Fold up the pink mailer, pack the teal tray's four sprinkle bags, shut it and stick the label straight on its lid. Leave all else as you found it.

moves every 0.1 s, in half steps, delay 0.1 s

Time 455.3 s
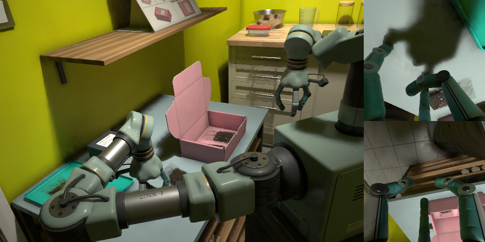C528 R587618477499600500405499469047t500468646i527516646m473516646e653580488 L465650413501600501425500566067t500477606i565463648m477487646e441600347

Lt500499502
Lt500499501
L504486499500502500500t500500499
L507466500500506500500
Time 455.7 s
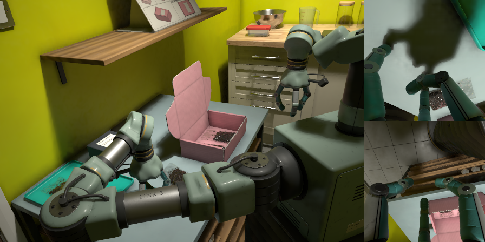C528 R587618477499600500405499469047t500468646i527516646m473516646e653580488 L465650413501600501425500566067t500477608i565463648m477487646e441600347

L515452509498514501500
L526454519498522504500
L536466534498532504500
L540480543498538501500t500500501
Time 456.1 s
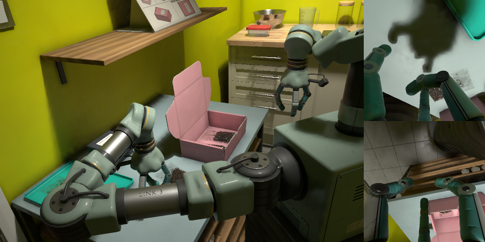C528 R587618476499600500405499469047t500468646i527516646m473516646e653580488 L468643416500600500431500573067t500477607i565463648m477487646e440599355

L547490553500540500500
L554496560500542500500e497492595
L564500568500542500500t500500501
L570498578500542500500t500499502
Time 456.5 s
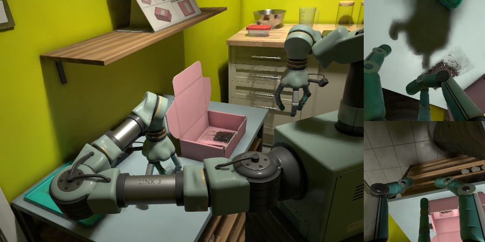C528 R587618477500600500405500469047t500468646i527516646m473516646e653580488 L475641424500600500449500586067t500477608i565463648m477487646e439598366

L567500578500538500500
L557496570500530500500
L540496550502520499500t500501498
hold
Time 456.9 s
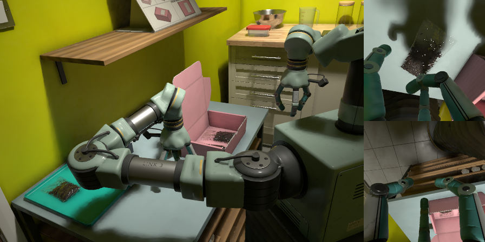C528 R587618477499600500405499469047t500468646i527516646m473516646e653579488 L488642439500600499473501596067t500476610i565463648m477487646e442597390

L507498507t500501498
hold
hold
hold
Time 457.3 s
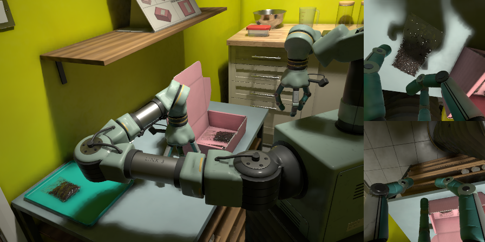C528 R587618476499600500405499469047t500468646i527516646m473516646e653579488 L489642441500600500475500597067t500477607i565463648m477487646e443597391

Lt500508514i504497499m495497500
Lt500512519
Lt500510512i504497499
Lt500510508i504497499
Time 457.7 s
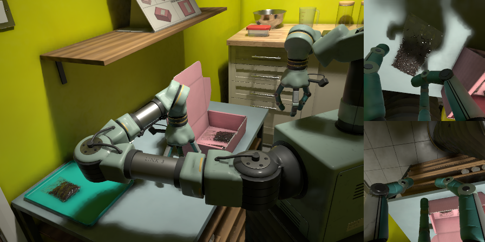C528 R587618477499600500405499469047t500468646i527516646m473516646e653579488 L489642442500600500475500597066t500486622i568461647m473485647e443597391

Lt500510506i504497499
Lt500511507
Lt500510505
Lt500508502
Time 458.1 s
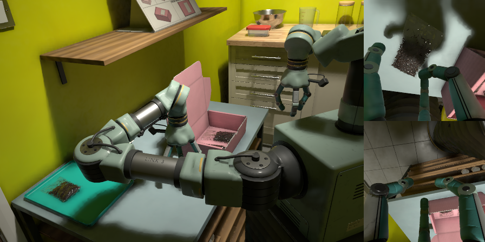C528 R587618477499600500405499469047t500468646i527516646m473516646e653579488 L489642441500600500475500597063t500498630i573458646m472484647e443597391

Lt500508502
Lt500511505
Lt500521512
Lt500520511
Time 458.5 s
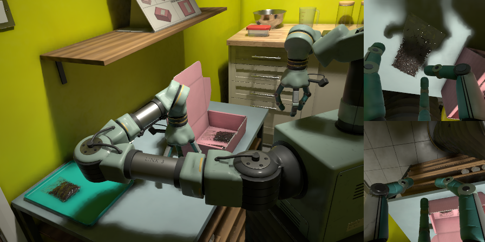C528 R587618477499600500405499469047t500468646i527516646m473516646e653579488 L489642441500600500475500597069t500510635i573457646m472484647e443597391

Lt500517508
Lt500510504
L506504498t500505502
L511510498
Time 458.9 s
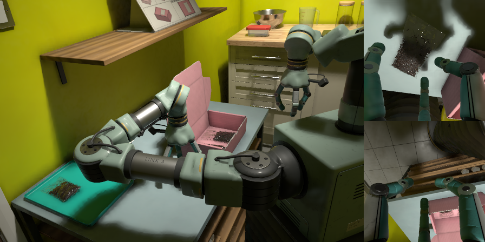C528 R587618477499600500405499469047t500468646i527516646m473516646e653579488 L489642441500600500475500597083t500532646i573457646m472484647e443597391

L511518498500498500500
L509520499
L504520499
L503518501499500498500
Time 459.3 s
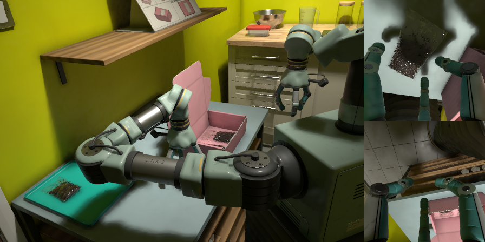C528 R587618477499600500405499469047t500468646i527516646m473516646e653579488 L491646441500600500474500597083t500532646i573457646m472484647e443599392

L502520499496500498500
L503518498
L503512498
hold
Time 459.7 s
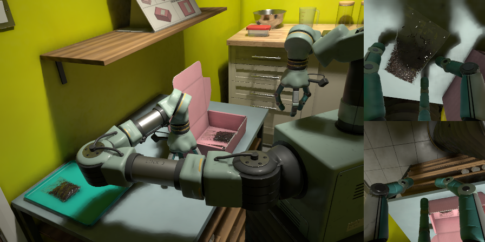C528 R587618477499600500405499469047t500468646i527516646m473516646e653579488 L491649441502600498474502597083t500532646i573457646m472484647e443601392

hold
hold
L497496492500498500500
L493496486500496500500
L485496477500494500500
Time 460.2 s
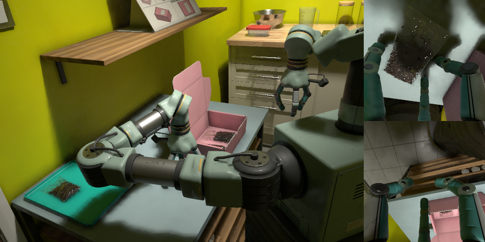C528 R587618477499600500405499469047t500468646i527516646m473516646e653579488 L491649441502600498474502597083t500532646i573457646m472484647e443602392

L478498469500492500500
L473498465500492500500
L472498464500492500500
L474498464500492500500
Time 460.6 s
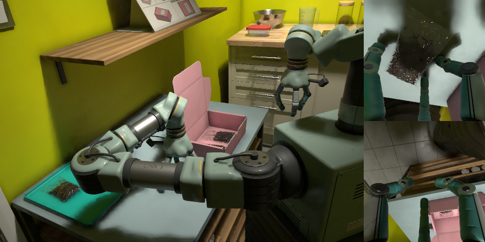C528 R587618477499600500405499469047t500468646i527516646m473516646e653579488 L487649437502600498470502595083t500532646i573457646m472484647e441601385

L476498468500492500500
L479498471500494500500
L483496478500496500500
L490496485
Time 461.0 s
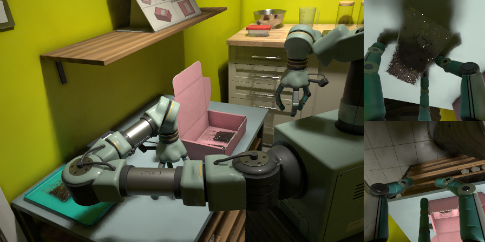C528 R587618477499600500405499469047t500468646i527516646m473516646e653579488 L482650430502600498465502594083t500532646i573457646m472484647e440601374

L496496493500498500500
hold
hold
hold
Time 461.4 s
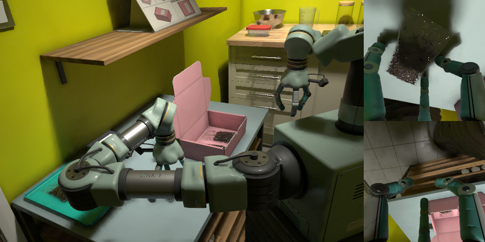C528 R587618477499600500405499469047t500468646i527516646m473516646e653579488 L480649429502600498464502593083t500532646i573457646m472484647e439601373

L495498489500498500500
L487498477
L479496464500494500500
L472494456500492500500
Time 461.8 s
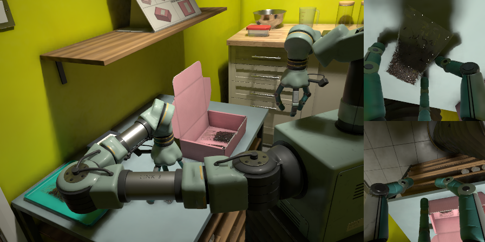C528 R587618477499600500405499469047t500468646i527516646m473516646e653579488 L478649426503600498463503593083t500532646i573457646m472484647e439601368

L468496451500492500500
L468496447500492500500
L470498446500492500500
L472498446498490501500
